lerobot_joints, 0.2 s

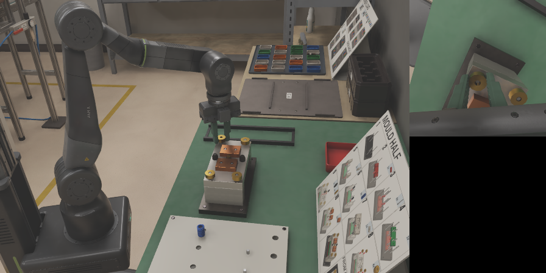R joints -16 20 88 0 72 -85, 488 56 98, 0 0 -100, 98 20 0, 25. Torso joints 354. Camera 349 -964 742, 7 85 -53, 99 -13 -7
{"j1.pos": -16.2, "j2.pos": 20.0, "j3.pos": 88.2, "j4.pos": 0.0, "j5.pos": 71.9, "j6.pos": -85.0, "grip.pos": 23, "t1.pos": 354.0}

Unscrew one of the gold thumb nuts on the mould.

{"j1.pos": -16.2, "j2.pos": 19.8, "j3.pos": 88.3, "j4.pos": 0.3, "j5.pos": 71.6, "j6.pos": -115.2, "grip.pos": 0, "t1.pos": 354.1}
